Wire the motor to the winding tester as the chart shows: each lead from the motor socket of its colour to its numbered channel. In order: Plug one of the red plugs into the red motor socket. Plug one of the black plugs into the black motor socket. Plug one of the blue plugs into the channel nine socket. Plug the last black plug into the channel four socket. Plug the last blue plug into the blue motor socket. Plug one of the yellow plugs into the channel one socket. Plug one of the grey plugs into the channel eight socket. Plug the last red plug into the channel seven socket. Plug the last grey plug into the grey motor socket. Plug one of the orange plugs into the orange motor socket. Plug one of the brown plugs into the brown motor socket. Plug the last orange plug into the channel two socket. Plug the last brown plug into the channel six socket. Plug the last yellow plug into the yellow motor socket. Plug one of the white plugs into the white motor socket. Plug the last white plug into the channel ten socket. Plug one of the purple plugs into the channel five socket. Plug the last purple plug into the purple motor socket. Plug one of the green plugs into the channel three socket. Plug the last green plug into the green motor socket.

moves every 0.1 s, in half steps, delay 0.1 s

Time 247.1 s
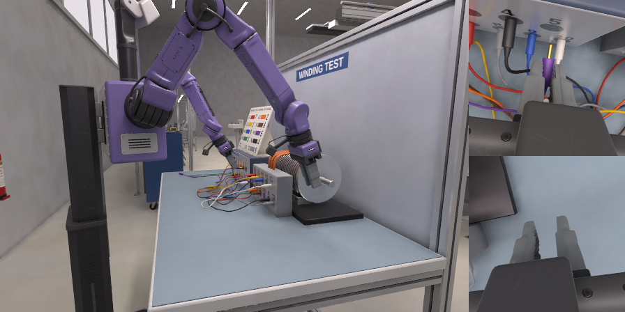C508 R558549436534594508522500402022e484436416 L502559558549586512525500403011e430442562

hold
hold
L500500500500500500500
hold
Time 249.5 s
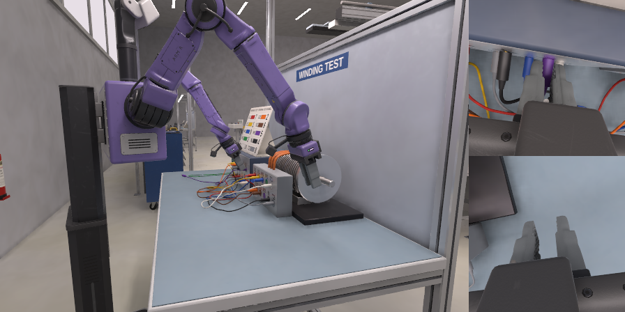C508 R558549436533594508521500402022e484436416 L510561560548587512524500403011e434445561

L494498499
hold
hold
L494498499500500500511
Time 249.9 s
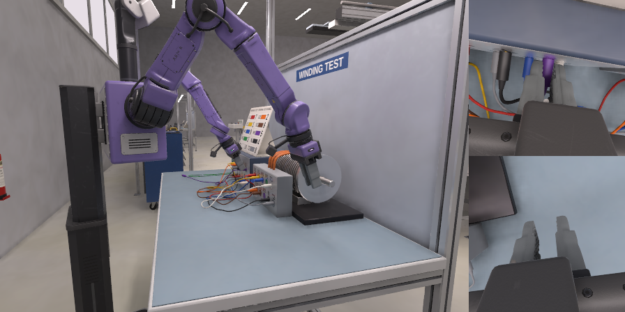C508 R558549436533594508521500402022e484436416 L510561560548587512524500403011e434445561

hold
hold
hold
L491488499
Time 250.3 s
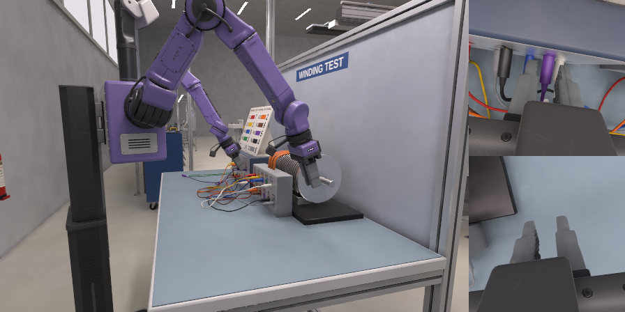C508 R558549436534594508522500402022e484436416 L509561560548587512524500403022e434445561

L475464494
L453448488
L430444481
L424456480
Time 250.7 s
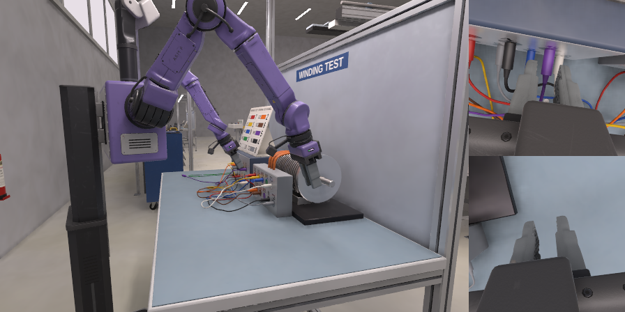C508 R558549436533594508522500402022e484436416 L506556559548587512525500403022e430441560

L431472482
L452486490
L474496493
hold
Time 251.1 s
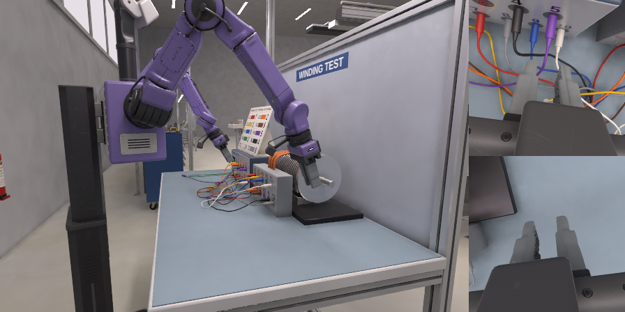C508 R558549436534594508522500402022e484436416 L494550556549586512524500403022e421434560

hold
hold
hold
B499500496
B496500485
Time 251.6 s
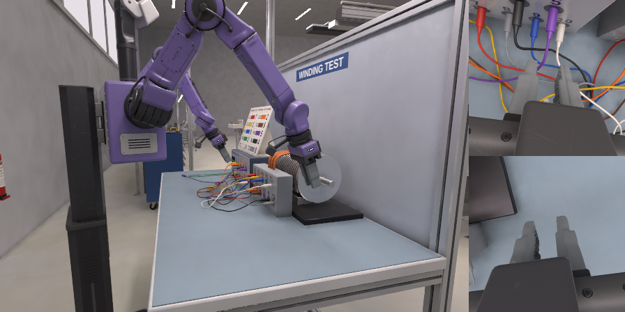C508 R558549436534594508522500402022e484436416 L493550556548587512524500403022e420433560

B492500468
R497500493 B488501452
L500496493 B485501439
B483501432
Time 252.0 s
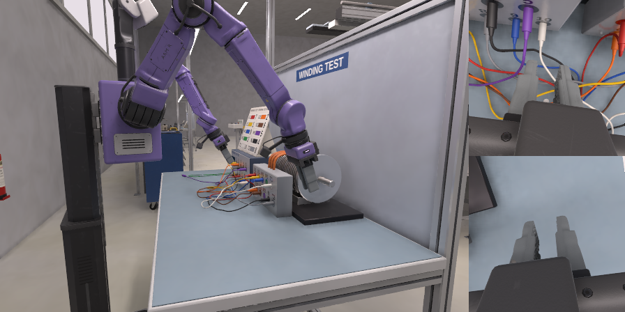C508 R551549422534594505513500401022e476436408 L497550547549587508516500401022e424433557

R497498498 B483501430
B483501432
R499498502 B485501439
B487501450
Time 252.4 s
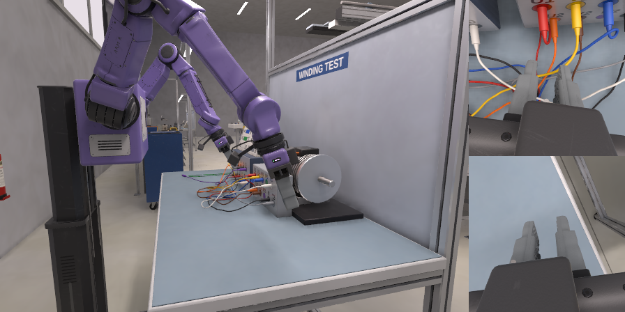C508 R529549388534594498493501400022e453436390 L501550521550587498496500400022e433433546

R502500501 B491500464
R503500502 L501502503 B495500480
R504500505 L501502505
R506500506
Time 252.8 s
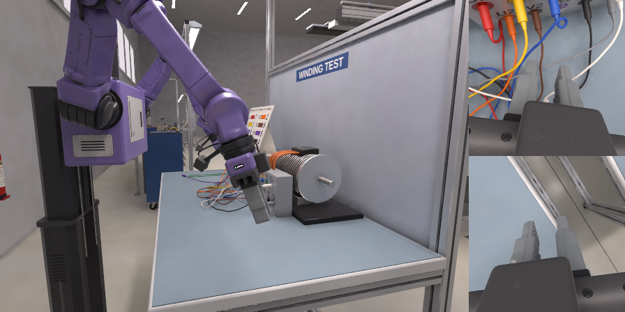C508 R514549372534594494482501402022e439436382 L501550507549587493485500401022e436433540

R504500505
hold
hold
L499498502499498490500
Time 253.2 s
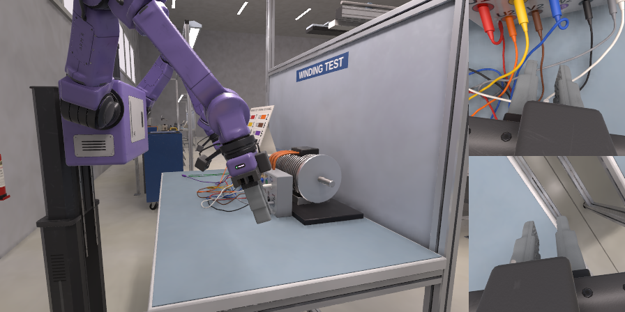C508 R515549373534594494482500402022e439436383 L502550508549587492485500401022e436433540

L502500508497496477500
L499500521496490467500
L495498532495482462500
L486500547496472465500
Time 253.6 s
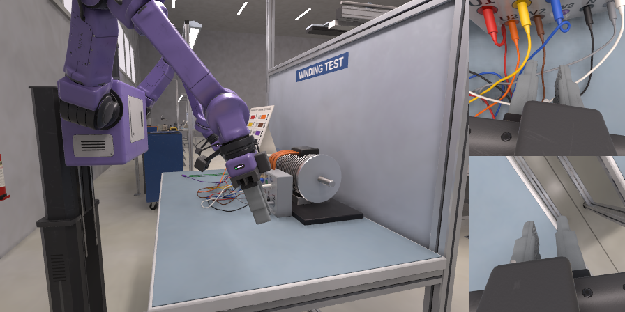C508 R515549372534594494482500402022e439436383 L501550509557582493487501401022e438435547

L475502562499464471500
L466508573500458481500
L462510582501454491500
L459514587500452496500
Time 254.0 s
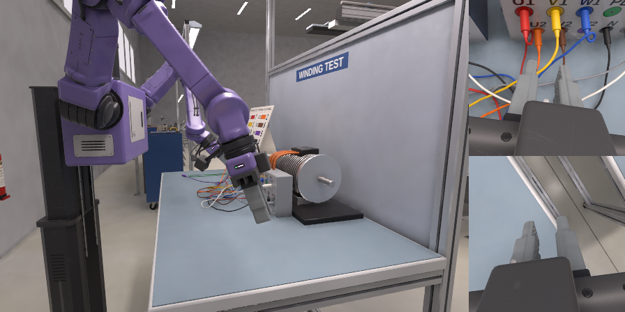C508 R515549372534594494482500402022e439436383 L498551519571571504506500400022e441438553

L458514589501450498500
L456514588503450499500
L455514587502450501500
L455514587502450501500
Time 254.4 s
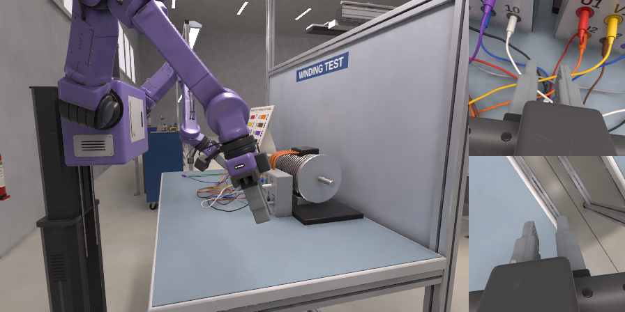C508 R515549372534594494482500402022e439436383 L491553533568569524533499406022e441439553

L455516587500450500500
L455516587500450500500
L453516586500450500500
L453514586502450501500
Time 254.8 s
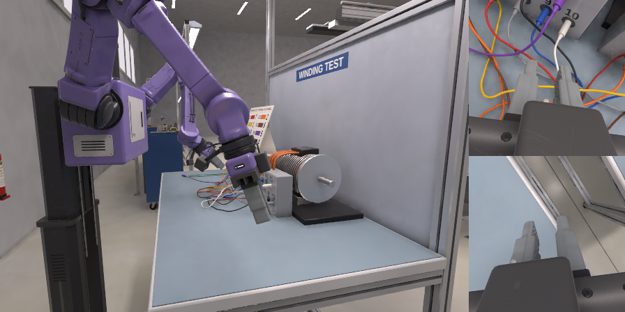C508 R515549372534594494482500402022e439436383 L484555548559569542558499419022e441440555

L453512586502450501500e500512535
L451512585502450501500
L452514583500450500500
L451514582500450500500
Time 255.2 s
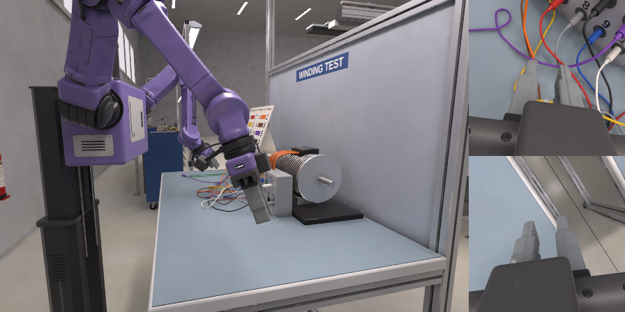C508 R515549372534594494482500402022e439436383 L476557562544569557579500439022e441442560

L451514582500452500500
L451514582500452500500
L451514582500450500500
L452514581502450501500
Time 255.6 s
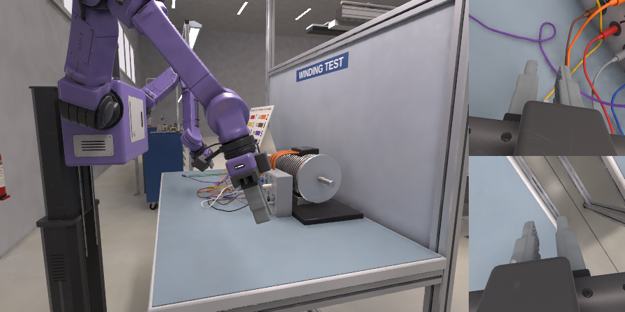C508 R515549372534594494482500402022e439436383 L467560576527570567593500463022e440444567

L450514580502450501500
L450514580502452501500
L450514580500452500500
L451512578500452500500
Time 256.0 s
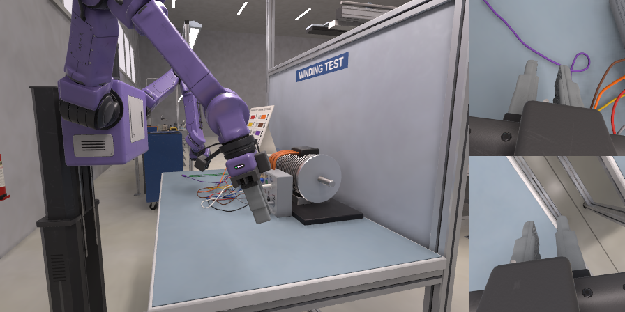C508 R515549372534594494482500402022e439436382 L459562589506569572600500491022e438446574

L451512578500450500500
L449514577500450500500
L449514577500450500500
L450514575500452500500
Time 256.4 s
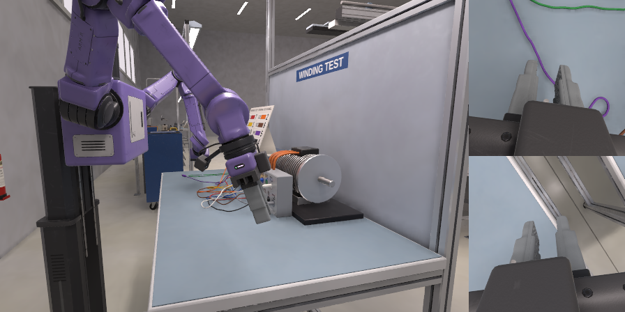C508 R515549372534594494482500402022e439436382 L451565602486570571598500519022e433449582

L450514575500452500500
L450516575502452501500
L449518577502452501500
L446526577500454500500
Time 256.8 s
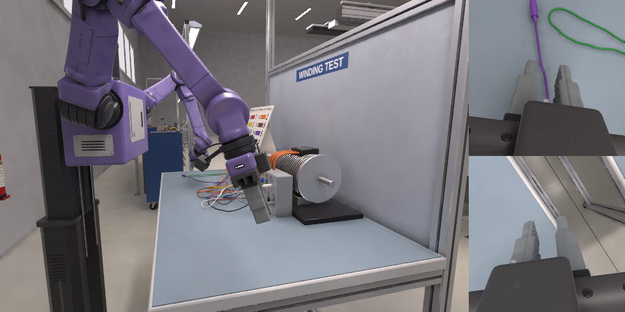C508 R515549372534594494482500402022e439436382 L443567615467570564589500546022e428452589

L446532575500458500500
L454536561500470500500
L464534544
L478522524500494500500
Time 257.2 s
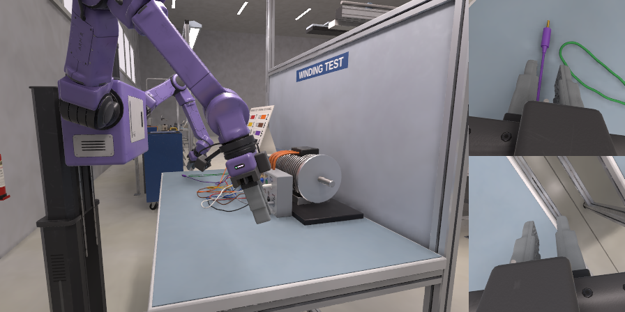C508 R515549372534594494482500402022e439436382 L434572627452570554575500566022e424458595

hold
hold
L500500500
hold
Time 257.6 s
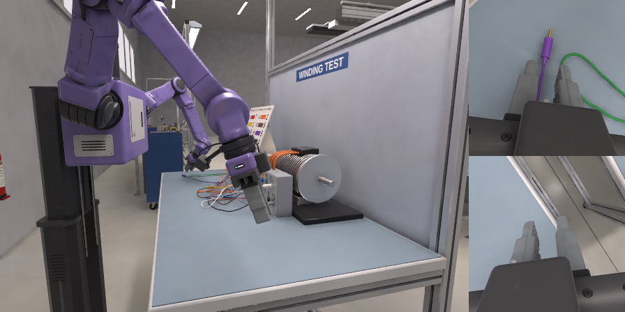C508 R515549372534594494482500402022e439436383 L431575630451570552573500568022e424460597

hold
L487514513500504500500
L473528526500506500500
L461540537500508500500
L462544540
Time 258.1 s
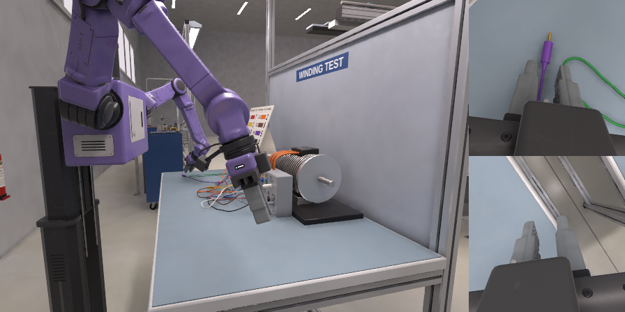C508 R515549372534594494482500402022e439436383 L429578633452569553574500567022e423461598

L468540534500504500500
L476532525
L486518515
hold
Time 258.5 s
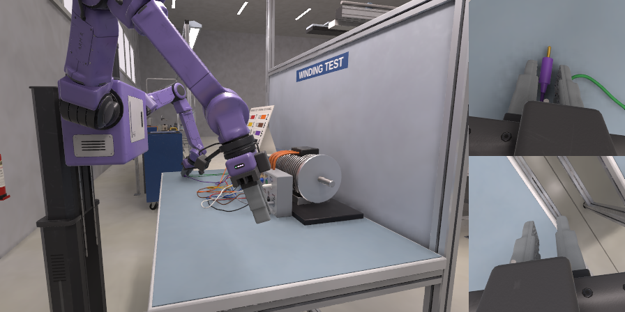C508 R515549373534594494482500402022e439436383 L423584638453569554576500565022e422466601

hold
hold
L500500500500500500478
hold
hold
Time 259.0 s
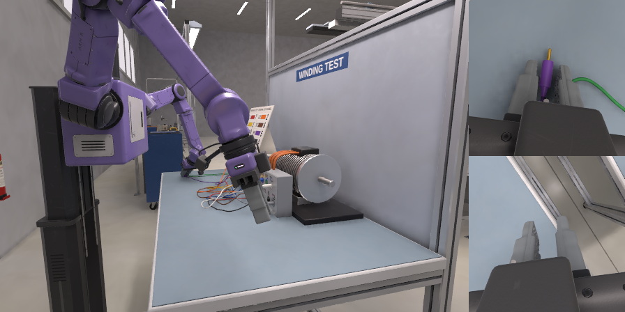C508 R515549372534594494482500402022e439436383 L423585639453569555576500565013e422467601

hold
L501496498500502500500
L506470490500506500500
L514444476500510500500
L531438444500522500500
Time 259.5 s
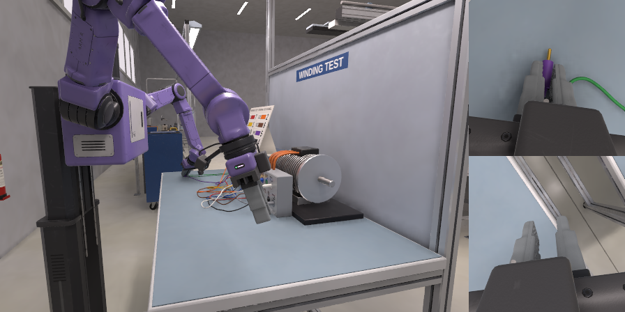C508 R515549373534594494482500402022e439436383 L423584638454569555577500564011e422466601

L546446411500534500500
L559460391502544501500
L564468382502548501500e541464452
L565472380500548500500
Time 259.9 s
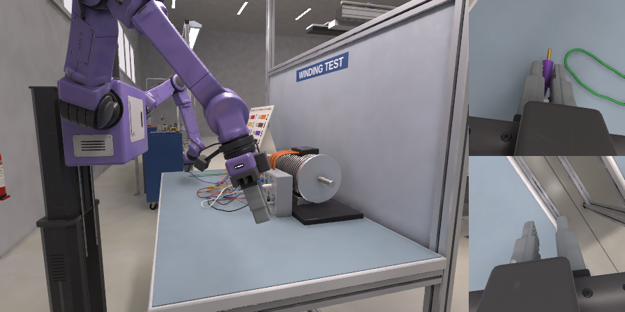C508 R515549372534594494482500402022e439436383 L430574626464570562586500551011e425456594

L564474378500548500500
L564472378500550500500
L565474376500550500500
L565474376499550502500
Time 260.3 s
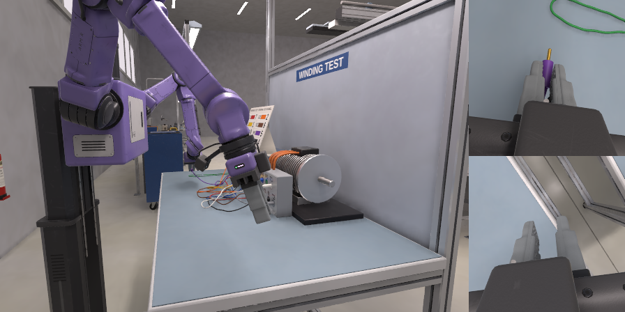C508 R515549373534594494482500402022e439436383 L441569606483569570597500524011e432452585

L564476378497548501500
L561478378498548499500
L559480379498548499500
L559484379500550500500
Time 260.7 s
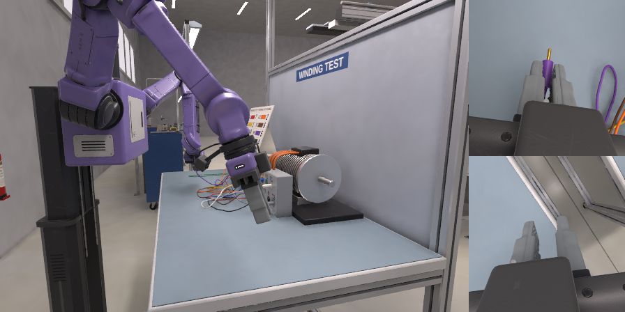C508 R515549372534594494482500402022e439436383 L452565586503569572600500496011e440449574

L559484379500550500500
L558486376500550500500
L558486376500550500500
L556484375497550501500
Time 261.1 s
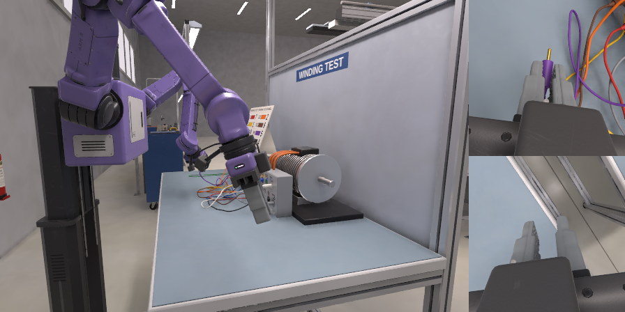C508 R515549372534594494482500402022e439436383 L462562566523569569595500468011e446448562

L556484375497550501500
L556484375497550501500
L557486373500550500500
L556488372500550500500
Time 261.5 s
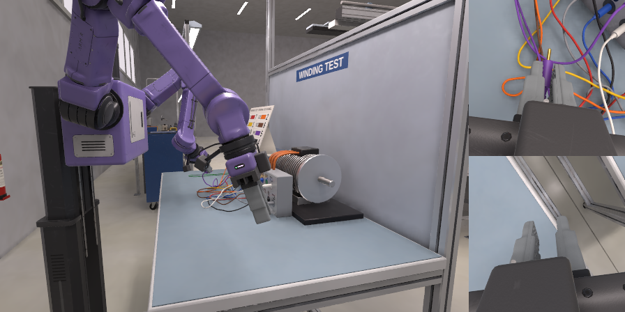C508 R515549372534594494482500402022e439436383 L471560545541569559582500443011e449446550

L555488370498550499500
L553490369498550499500
L553490369498550499500
L552490368500550500500
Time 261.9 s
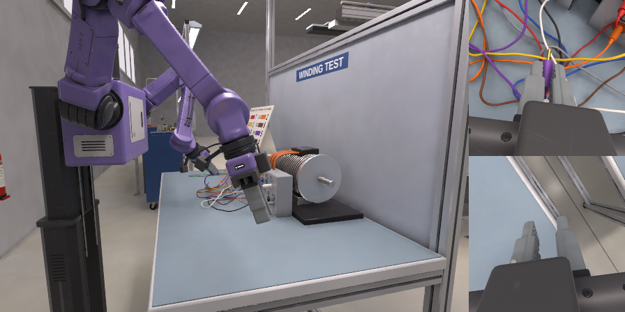C508 R515549372534594494482500402022e439436383 L480558524556569545562500422011e450446540

L552492368500548500500
L556498375498548499500
L564510389497544501500
L572528427497532501500
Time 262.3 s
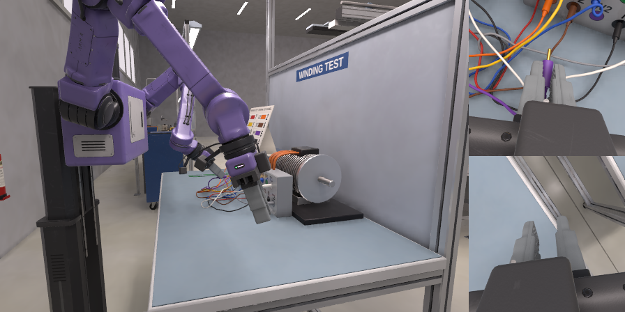C508 R515549372534594494482500402022e439436383 L489557502566569528539501408011e451448532

L576546466
L576558497498508499500
L576564513
L575564519
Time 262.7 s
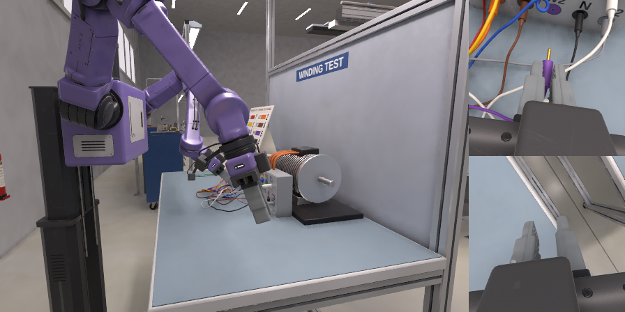C508 R515549372534594494482500402022e439436383 L501563493569570518525500403011e455455529

L573562523
L567548521
L556534520
L538516514
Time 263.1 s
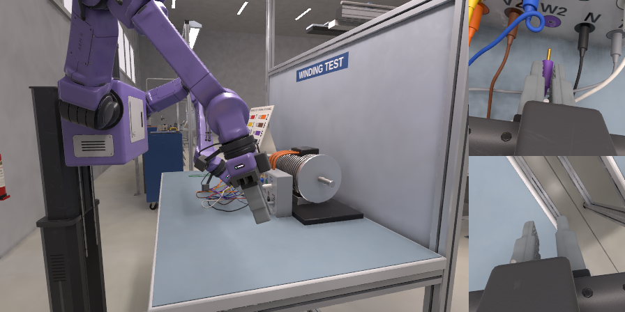C508 R515549372534594494482500402022e439436383 L513573495570569518525500403011e460464529

hold
hold
hold
L499500502
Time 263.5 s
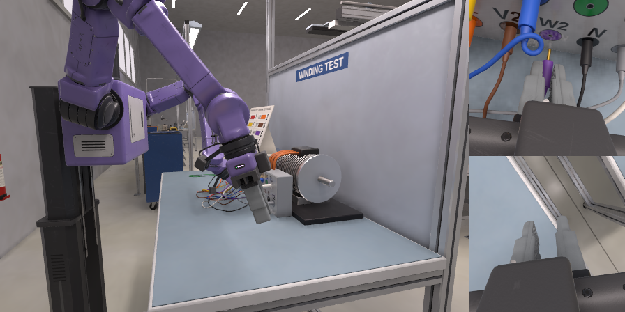C508 R515549372534594494482500402022e439436383 L518575497570569517524500403011e461467530

hold
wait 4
L508500502
L519500504501500503500
L524500507
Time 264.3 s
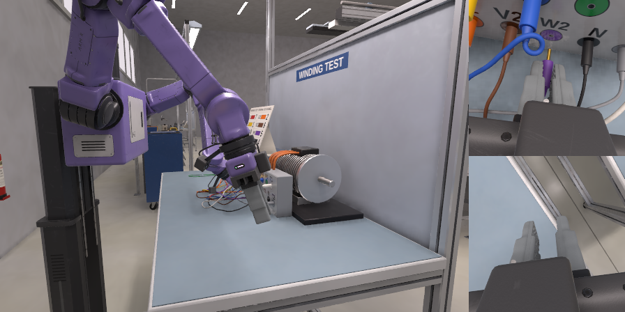C508 R515549372534594494482500402022e439436383 L518575497570569518525500403011e461467530

L525500506
L524500507500500500500
L525500506
L526498507
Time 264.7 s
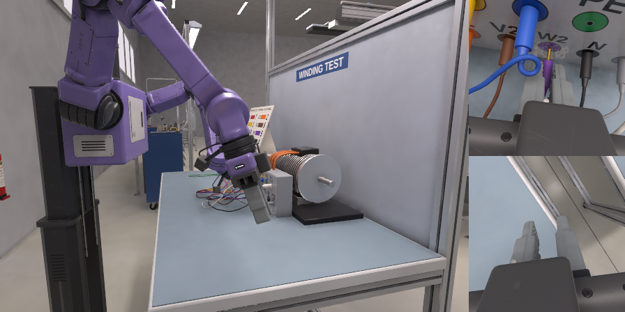C508 R515549372534594494482500402022e439436383 L522575498569570518525500403011e461468531

L533496508500500496500
L533498508
L528498508
L526498507
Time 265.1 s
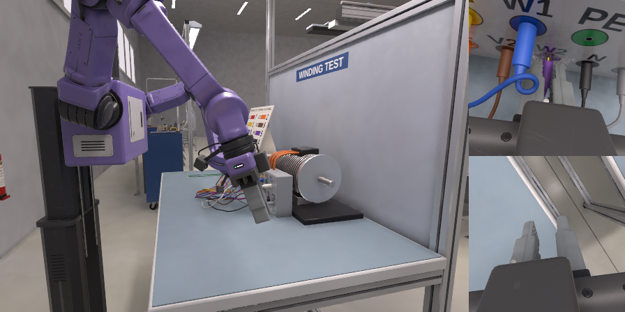C508 R514549372534594494482500402022e439436383 L524575499569570518525500403011e462469532

hold
hold
hold
L506498501
L496498500499500497500
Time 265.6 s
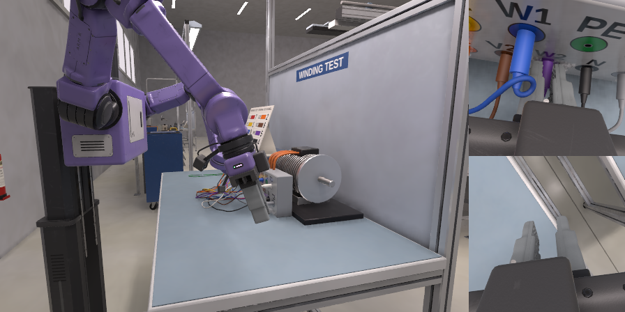C508 R514549372534594494482500402022e439436383 L526575499569570518525500403011e462469532

L494500499
hold
hold
L494498499
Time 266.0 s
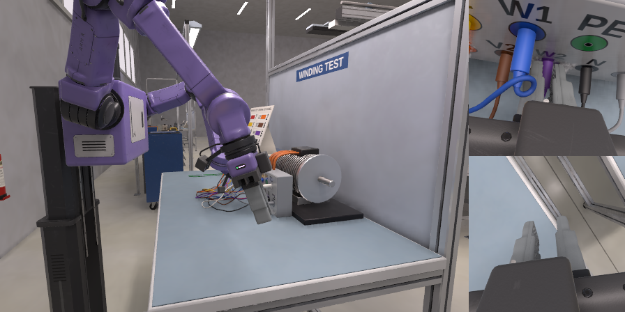C508 R515549372534594494482500402022e439436383 L526575499570569518525500403011e462469532

hold
hold
L494498499501500503511
hold
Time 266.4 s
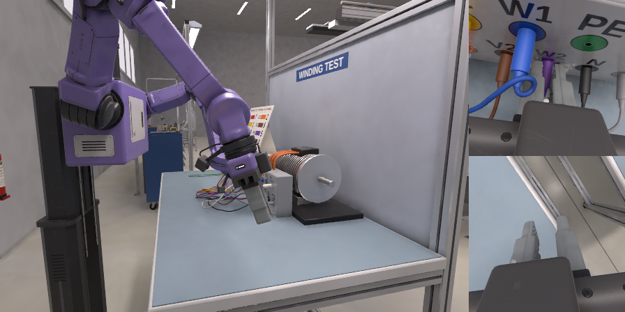C508 R515549372534594494482500402022e439436383 L526575499570569518525500403011e462469532

L496498500
hold
L488490497
L464472490
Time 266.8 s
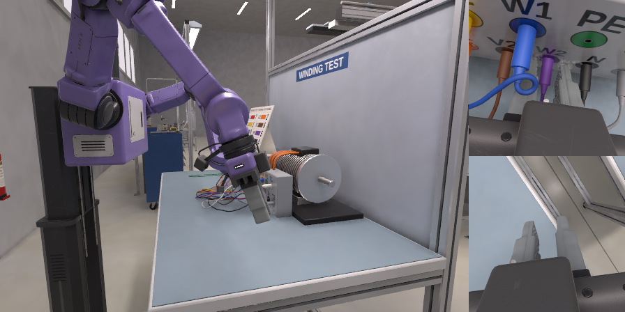C508 R515549372534594494482500402022e439436383 L525575499569570518525501403022e462468532

L438448484
L418432481498500503500e472434511
L422428486496498514500
L440432494494498529500
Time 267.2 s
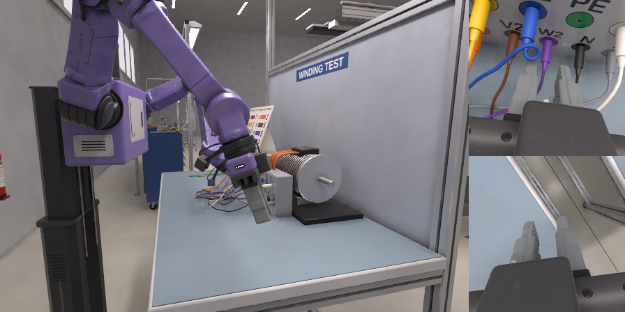C508 R515549372534594494482500402022e439436383 L515567496568571517525500403022e459461532

L460442520492498537500
L467452559489498538500
L467466597490496532500
L466480627
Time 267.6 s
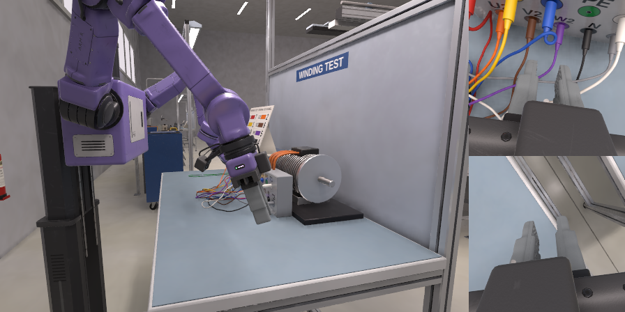C508 R515549372534594494482501402022e439436382 L507557501554583515526500403022e454452543

L465492640497494510500
L465498644500494504500
L465500644501494503500
L466500645502494501500
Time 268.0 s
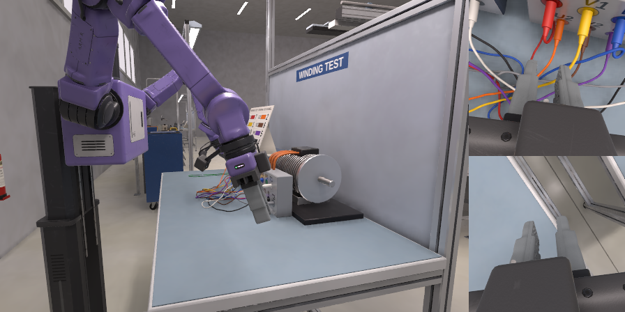C508 R515549372534594494482500402022e439436382 L501555524548587514528500404022e446447563

L466502645
L465502647500494500500
L464502646500494500500
L465500644500494500500e405504576
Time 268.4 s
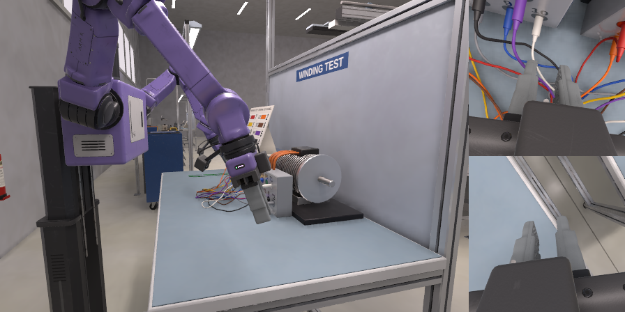C508 R515549372534594494482500402022e439436382 L496555548548587515531500405022e433445578

L465500644502494501500e405504564
L465500644502494501500
L466502645502494501500
L465502647
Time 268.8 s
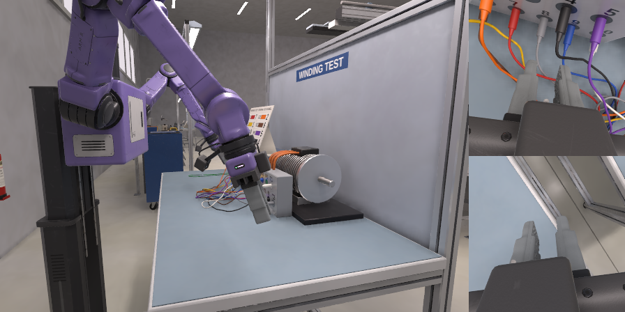C508 R515549372534594494482500402022e439436382 L490555572547587516534500406022e417446590

L467502648502494501500e446480500
L467500648502494501500e476466474
L467498648502494501500e502462462
L465496647503494499500e519466460
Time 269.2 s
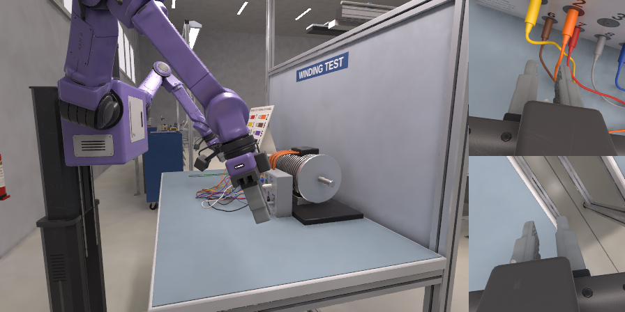C508 R515549373534594494482500402022e439436382 L484556596546587518536500407022e407443591

L465496647503494499500
L465498647500494500500e548490471
L465500647500494500500e557504478
L468498646e557516490
